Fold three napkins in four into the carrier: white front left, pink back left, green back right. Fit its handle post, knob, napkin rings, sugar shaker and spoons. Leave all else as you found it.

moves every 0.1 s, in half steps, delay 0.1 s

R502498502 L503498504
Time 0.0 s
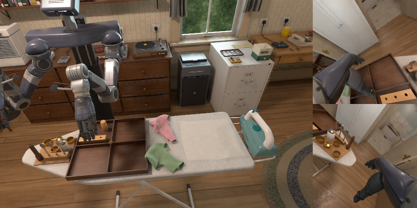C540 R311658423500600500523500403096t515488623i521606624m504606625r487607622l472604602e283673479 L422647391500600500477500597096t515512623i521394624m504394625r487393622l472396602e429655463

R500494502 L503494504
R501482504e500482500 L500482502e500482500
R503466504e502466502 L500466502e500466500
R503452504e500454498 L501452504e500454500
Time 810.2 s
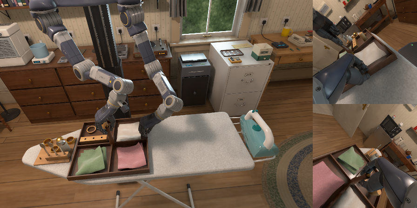C540 R438665403500600500407500464010t512533624i524559625m506558625r490543556l478542551e405619467 L482688421486599499599514507001t516461624i522446626m505445625r487445622l472449608e493635491

R496498501500520500500t508512497
Rt508511497 Li500513495
hold
Rt508509497i499494498
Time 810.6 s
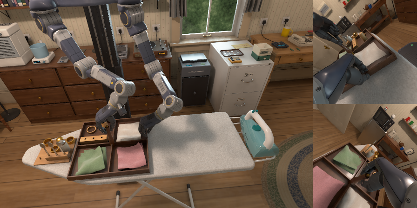C540 R438665404499600500403499476009t512534624i524559626m506556624r490543556l478542551e409614465 L482688421486599499599514507001t516461624i520446626m505445625r487445622l472449608e493635491

Rt508508498m500501500
Rt504504499i499497499m500501500
Rt499500500i499500500m500499500
Rt500499500i500502500m500501500
Rt500498500i500503500m500503500
Rt501497500i500504500m500505500
Rt502493500i500508500m500509501r500499502l500499501
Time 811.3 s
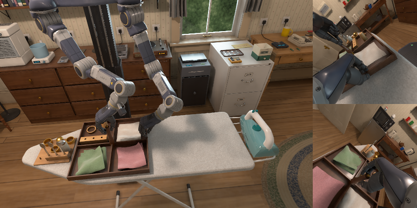C540 R438665403499600500403500476014t511531624i523562626m506558624r490543556l478542551e409614465 L482688421486599499599514507001t516461624i521446626m505445625r487445622l472449608e493635491

Rt503487500i500511500m500513501r500497503l500498505
Rt503491500m500512501r500498506l500499504
Rr500499504l501498504
Rl501499504
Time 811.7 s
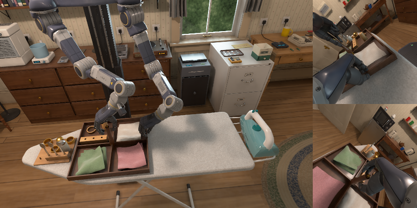C540 R438665403500600500403500475037t514520624i523572626m506571625r490540560l478540555e408614465 L482688421486599499599514507001t516461624i521446626m505445625r487445622l472449608e493635491

Rt501500500r500500502l501499504
Rr500500502
Rr500500502
Rr500500502l500500501
R498500502500492498500r500500502
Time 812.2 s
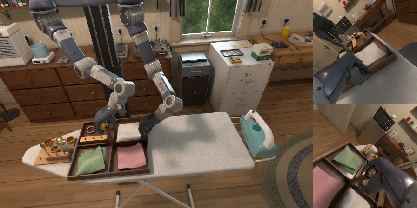C540 R438665403500600500403500475038t515520624i523573626m506573625r490540563l479539559e408614465 L482688421486599499599514507001t516461624i521446626m505445625r487445621l472449608e493635491

R498498502500478498500r500500502
R498498502500460500500
R496500503500444500500
R496500503500432500500
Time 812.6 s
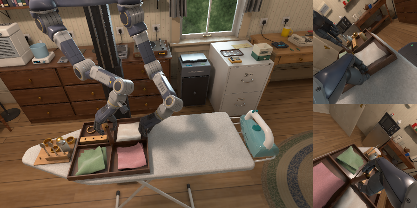C540 R438665403500600500409500459038t515520624i523573626m506573625r490540566l478539559e405619467 L482688421486599499599514507001t516461624i521446626m505445625r487445621l472449608e493635491

R496498503500422500500
R496498501500416500500
R498500502500414500500
R498500502500414498500
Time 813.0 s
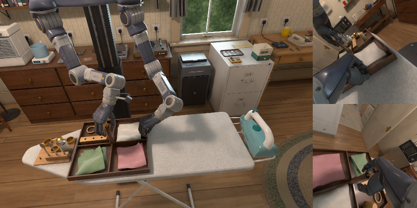C540 R438665403500600501446500416038t515520624i523573626m506573625r490540566l478539559e392630474 L482688421486599499599514507001t516461624i521446626m505445625r487445621l472449608e493635491

R498498502500416498500
R498498502500416500500
R496500503500414500500
R496500501500418500500
